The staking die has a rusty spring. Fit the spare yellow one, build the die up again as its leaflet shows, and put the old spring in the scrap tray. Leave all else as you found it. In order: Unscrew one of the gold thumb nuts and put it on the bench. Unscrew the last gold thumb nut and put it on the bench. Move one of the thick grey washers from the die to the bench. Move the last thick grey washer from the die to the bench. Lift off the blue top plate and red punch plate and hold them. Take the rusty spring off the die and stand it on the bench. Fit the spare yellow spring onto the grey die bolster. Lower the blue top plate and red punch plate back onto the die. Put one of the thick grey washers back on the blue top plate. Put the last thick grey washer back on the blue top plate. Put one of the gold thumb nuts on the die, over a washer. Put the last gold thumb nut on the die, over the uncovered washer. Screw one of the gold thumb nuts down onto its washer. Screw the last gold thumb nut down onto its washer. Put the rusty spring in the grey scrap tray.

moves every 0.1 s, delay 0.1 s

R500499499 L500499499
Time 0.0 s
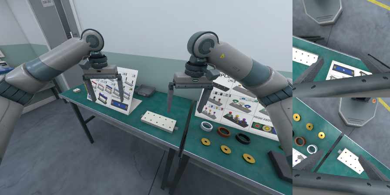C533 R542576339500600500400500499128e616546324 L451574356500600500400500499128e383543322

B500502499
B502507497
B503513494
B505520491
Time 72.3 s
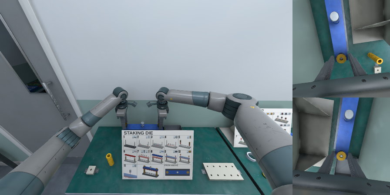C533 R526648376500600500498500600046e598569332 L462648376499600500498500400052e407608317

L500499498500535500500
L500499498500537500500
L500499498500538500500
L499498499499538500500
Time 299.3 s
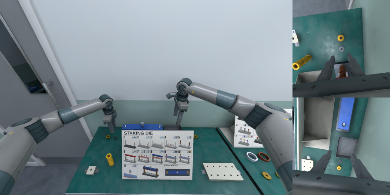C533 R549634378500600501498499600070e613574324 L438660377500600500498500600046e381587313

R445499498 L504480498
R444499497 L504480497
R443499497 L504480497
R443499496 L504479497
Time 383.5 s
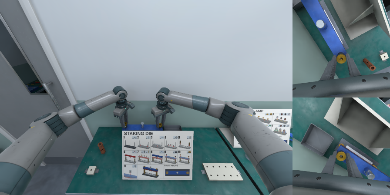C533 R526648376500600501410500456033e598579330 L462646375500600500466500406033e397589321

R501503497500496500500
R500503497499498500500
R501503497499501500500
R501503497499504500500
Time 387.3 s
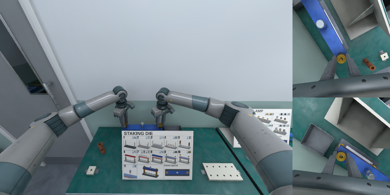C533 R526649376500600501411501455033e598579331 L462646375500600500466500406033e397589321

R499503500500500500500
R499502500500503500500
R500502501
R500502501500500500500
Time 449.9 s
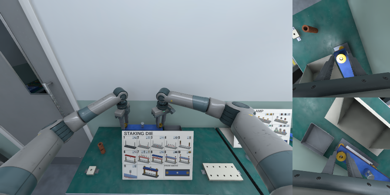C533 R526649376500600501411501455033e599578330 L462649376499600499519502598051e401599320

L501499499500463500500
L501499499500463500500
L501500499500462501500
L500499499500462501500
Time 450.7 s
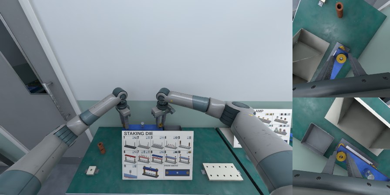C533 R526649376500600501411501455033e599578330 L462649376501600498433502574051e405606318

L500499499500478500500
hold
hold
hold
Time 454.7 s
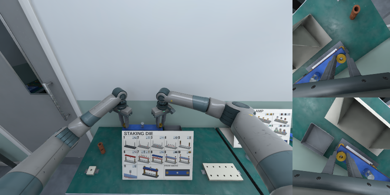C533 R526649375500600501411501455033e599578330 L462649375501600498414502551033e406608317

L500498499500541500500
L500498499501547500500
L500498499501548500500
L500498499500548500500
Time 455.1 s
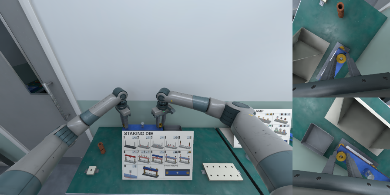C533 R526649375500600501411501455033e599578330 L462649376501600498448502585033e404604318

L500498499500548500500
L500498499500548500500
L501498499500549500500
L501498499500549500500
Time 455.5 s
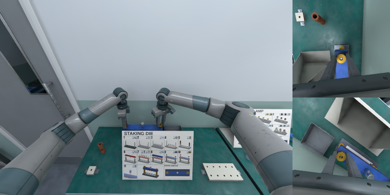C533 R526649375500600501411501455033e599578330 L462649376500600498505502600033e402600319

L501498499500549500500
L501498499500548500500
L501498499500548500500
L501498499500548500500
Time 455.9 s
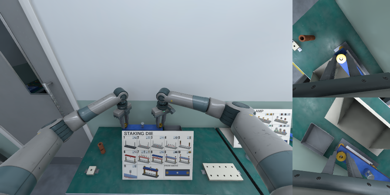C533 R526649376500600501411501455033e599578330 L462649376499600499554502584033e401597320

L500498499500548500500
L500498499500548500500
L500498498500549500500
L500498498500549500500
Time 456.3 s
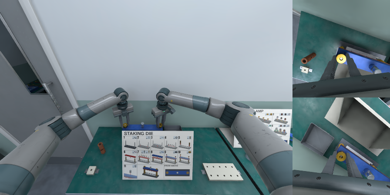C533 R526649376500600501411501455033e599578330 L462649376498600500595502532033e399593321

L501498498500549500500
L501498498500548500500
L501498499500548500500
L501498499500536500500
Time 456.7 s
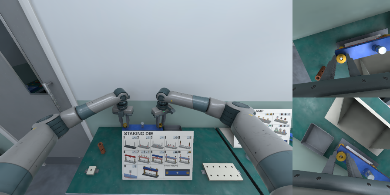C533 R526649375500600501411501455033e599578330 L462649376499600501598502480033e398591321

L501498499500520500500
hold
L500498499500502500500
hold
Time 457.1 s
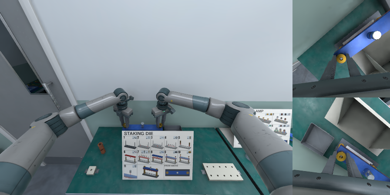C533 R526649375500600501411501455033e599578330 L462649376499600501587502450033e397589321

hold
L500498499500500500518e504505500
hold
L501499498
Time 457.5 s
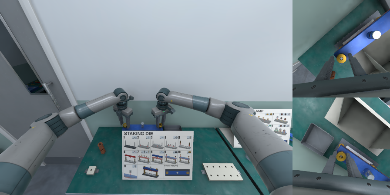C533 R526649375500600501411501455033e599578330 L462649376499600501586501450051e397590321

hold
hold
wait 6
L500499499500500500496
hold
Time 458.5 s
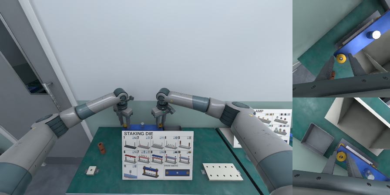C533 R526649376500600501411501455033e599579330 L462649376499600501586502450051e397591321

L500499499500500500496
hold
L501499499500500500496
hold
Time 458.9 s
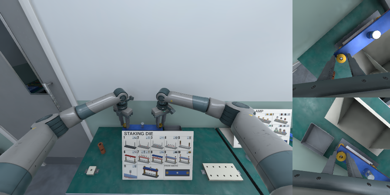C533 R526649376500600501411501455033e599579330 L462649376499600501586501450043e397591321

L501499499500500500496
hold
L500498499500500500496
hold
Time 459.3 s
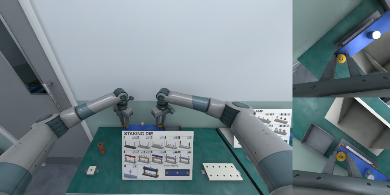C533 R526649376500600501411501455033e599579330 L462649376499600501586501450035e398591321

L500498498500500500496
hold
hold
hold
hold
L501498499
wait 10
L501499499500500500518
hold
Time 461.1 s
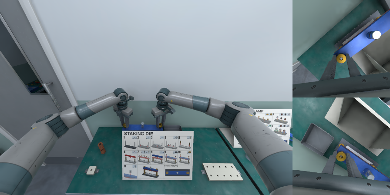C533 R526649375500600501411501455033e599579330 L462649376499600501586501450033e398591321

hold
hold
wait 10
L500499499500496500500
L500499499500485500500
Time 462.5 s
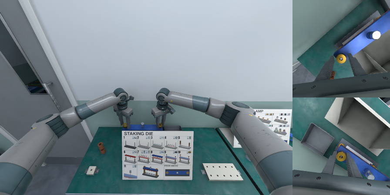C533 R526649376500600501411501455033e599579330 L462650376499600501586501450051e398591321

L500499499501473500500
L500499498501465500500
L501498498501463500500
L501499499500462499500
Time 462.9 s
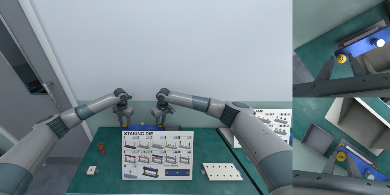C533 R526649376500600501411501455033e599579330 L462649376499600501598501480051e398593320

L501499499500463499500
L500499499500463500500
L500499499501463500500
L501499499501462500500
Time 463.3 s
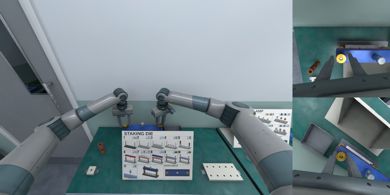C533 R526649376500600501411501455033e599579330 L462649376499600501598501521051e399595320

L501499498501462500500
L501499499500462500500
L500499499500463500500
L500499499500463500500
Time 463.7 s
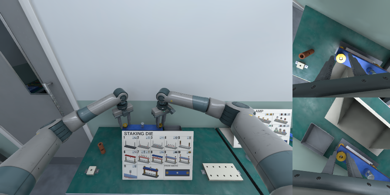C533 R526649376500600501411501455033e599579330 L462649376499600501578500563051e400598319

L500499499501463500500
L500499499501463500500
L500499499501463500500
L501499499500462499500
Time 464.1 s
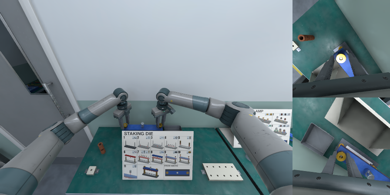C533 R526649376500600501411501455033e599579330 L462649376499600501542499591051e402601319

L501499499500462499500
L500499499500462500500
L500499499501463500500
L501499498501463500500
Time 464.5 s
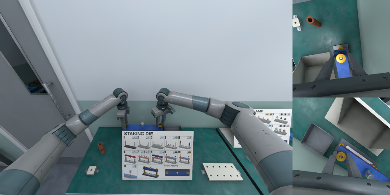C533 R526649376500600501411501455033e599579330 L462649376499600501496499600051e403604318

L500499498501463500500
L500499499500463500500
L500500499500462500500
L501499499500462500500
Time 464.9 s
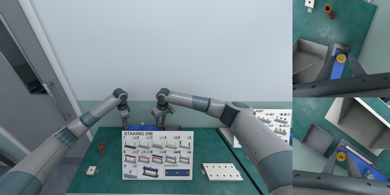C533 R526649376500600501411501455033e599579330 L462649376499600501447498585051e406609317

L501499499501463500500
L501499498501467500500
L500499499500478500500
hold
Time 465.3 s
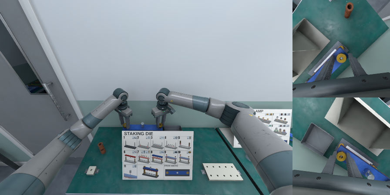C533 R526649376500600501411501455033e599579330 L462649376499600501418498558051e409612316

L500499499500497500500
hold
hold
hold
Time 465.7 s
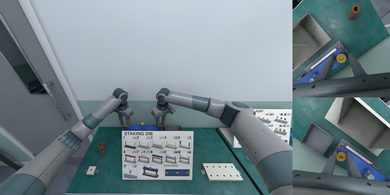C533 R526649376500600501411501455033e599579330 L462649376499600501413498550051e409612316

hold
L500499499500500500496
hold
L500499499500500500496
hold
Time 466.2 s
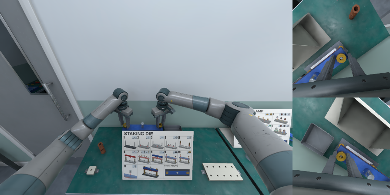C533 R526649376500600501411501455033e599579330 L462649376499600501413498550047e409612316

L501499499500500500496
hold
L501499499500500500496
hold
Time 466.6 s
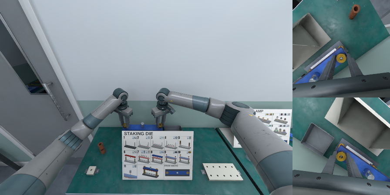C533 R526649376500600501411501455033e599579330 L462649376499600501413499550039e409612316

L500499499500500500496
hold
L500499498500500500496
hold
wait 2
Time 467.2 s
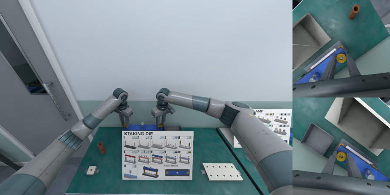C533 R526649375500600501411501455033e599579330 L462649376499600501413499550033e409612316

L500499499
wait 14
L501499499500502500500
L501499499500508500500
L501499499500514500500
L500499499500518500500
L500499499500519500500
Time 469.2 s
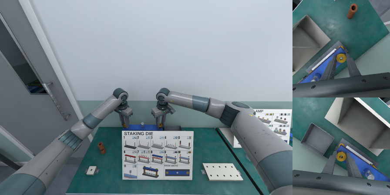C533 R526649376500600501411501455033e599579330 L462649376499600501419499559033e408611316

L500499499500519500500
L500499499500519500500
L500499499500519500500
L500499499500518500500
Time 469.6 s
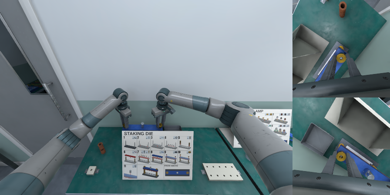C533 R526649376500600501411501455033e599579330 L462649376499600501433499574033e407610317

L501499499500518501500
L501499499500519501500
L501499499500519501500
L501499499500519500500
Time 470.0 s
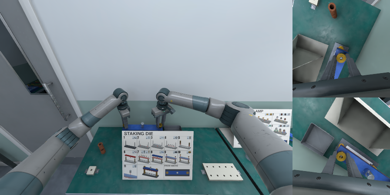C533 R526649376500600501411501455033e599579330 L462649376499600501455498589033e406607317

L500499499500519500500
L500499499500519500500
L500499499500518500500
L500499499500518500500
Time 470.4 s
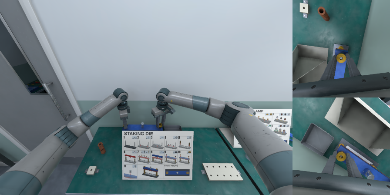C533 R526649376500600501411501455033e599579330 L462649376499600501474498596033e405606318

L500499499500519500500
L501499499500517500500
L501499499500511500500
hold
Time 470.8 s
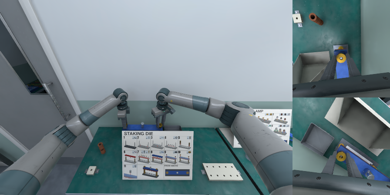C533 R526649376500600501411501455033e599579330 L462650376499600501496498600033e403605318

hold
hold
L500499499500505500500
L500499498500519501500
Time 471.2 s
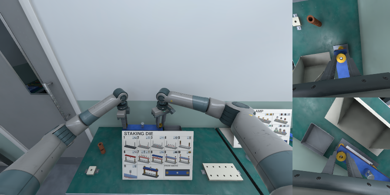C533 R526649376500600501411501455033e599579330 L462650376500600502502498600033e403604318

L500499498499533501500
L500499498499541501500
L500499498499544501500
L500499498499545501500
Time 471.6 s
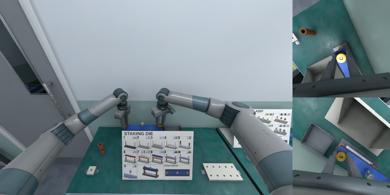C533 R526649376500600501411501455033e599579330 L462650376499600501539499592033e402602318

L500499498499545501500
L500499499499545501500
L500499499499545501500
L500499499500545501500
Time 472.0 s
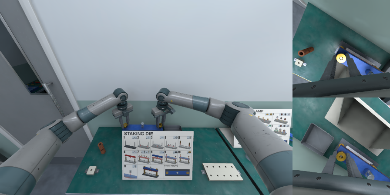C533 R526649376500600501411501455033e599579330 L462650376499600501585500552033e400597319

L500499499500545501500
L500499499500545501500
L500499499499545501500
L500499499499545501500
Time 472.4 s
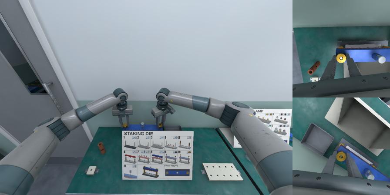C533 R526649376500600501411501455033e599579330 L462650376499600501600500506033e398595320

L500499499500545501500
L500499499500541501500
L500499499500527501500
hold
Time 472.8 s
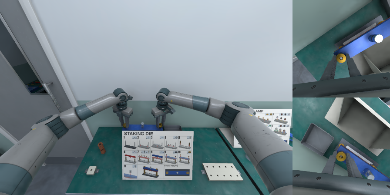C533 R526649376500600501411501455033e599579330 L462650376499600501588501452033e397591321

hold
hold
L500499499500500500518
hold
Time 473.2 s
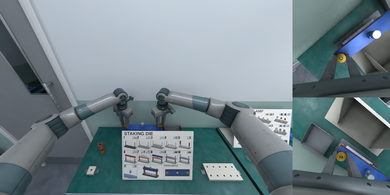C533 R526649376500600501411501455033e599579330 L462650376499600501587501450035e397591321

hold
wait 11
L501499499500496500500
L501499499500485500500
L501499499501473500500
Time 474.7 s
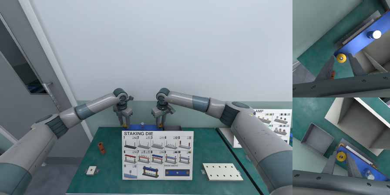C533 R526649376500600501411501455033e599579330 L462650376499600500588501453051e398591321

L501499499501465500500
L501499499501463500500
L501499499500462499500
L500499499500463499500
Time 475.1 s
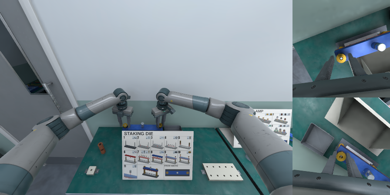C533 R526649376500600501411501455033e599579330 L462650376499600501600501492051e398594320

L500499499500463500500
L501499499501463500500
L501499499501462500500
L501499499501462500500
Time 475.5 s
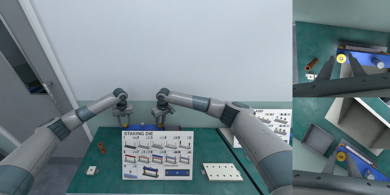C533 R526649376500600501411501455033e599579330 L462650376500600501593500538051e399597319

L500499499500462500500
L501499499500463500500
L500499499500463500500
L500499499501463500500
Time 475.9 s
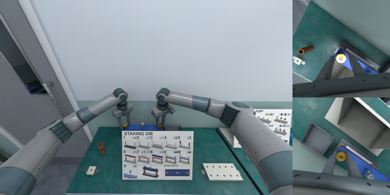C533 R526649376500600501411501455033e599579330 L462650376499600501570500571051e400599319

L501499499501463499500
L501499499501463500500
L501500499500462500500
L501499499500462500500
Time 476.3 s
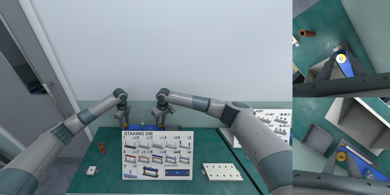C533 R526649376500600501411501455033e599579330 L462650376499600502525499597051e403603318

L500499499500462500500
L500499498501463500500
L500499498501463500500
L500499498501463500500
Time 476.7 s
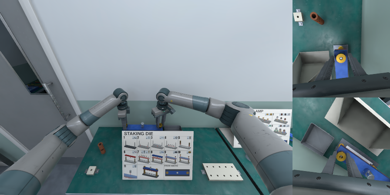C533 R526649376500600501411501455033e599579330 L462650376499600501479498598051e405607317

L500499499500463499500
L500499499500462499500
L500499499500462500500
L501500499501463500500
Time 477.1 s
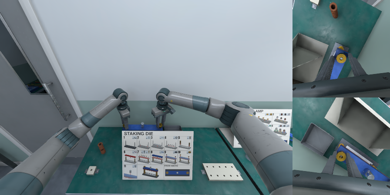C533 R526649376500600501411501455033e599579330 L462649376499600501437499578051e407610316

L501500498501467500500
L500499499501478500500
hold
hold
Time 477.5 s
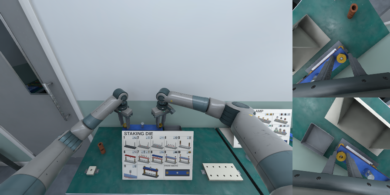C533 R526649376500600501411501455033e599579330 L462650376499600502414498551051e409613316

hold
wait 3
L500499499500500500496
hold
L500499499500500500496
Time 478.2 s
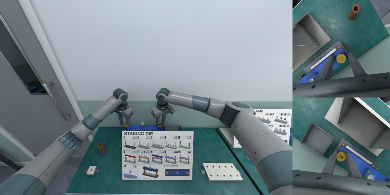C533 R526649376500600501411501455033e599579330 L462650376499600502413498550047e409613316

hold
L501499499500500500496
hold
L501499499500500500496
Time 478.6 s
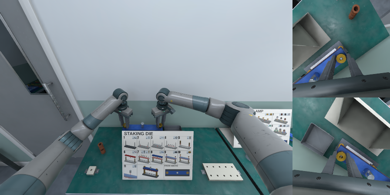C533 R526649376500600501411501455033e599579330 L462650376499600502413498550039e409613316

hold
L500499498500500500496
hold
L500499498500500500496
